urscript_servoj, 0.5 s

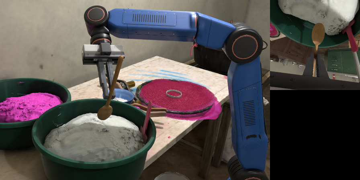R joints -34 10 81 49 104 -108, 626 411 271, -64 46 -62, -55 -83 -5, 10. Camera 95 1012 656, 53 -74 -42, -79 -61 7
servoj([-0.5936, 0.1810, 1.4217, 0.8591, 1.8235, -1.8832])
rq_move(236)

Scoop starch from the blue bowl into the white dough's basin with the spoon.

servoj([-0.5091, 0.1324, 1.2923, 0.6344, 1.9199, -1.9274])
rq_move(255)
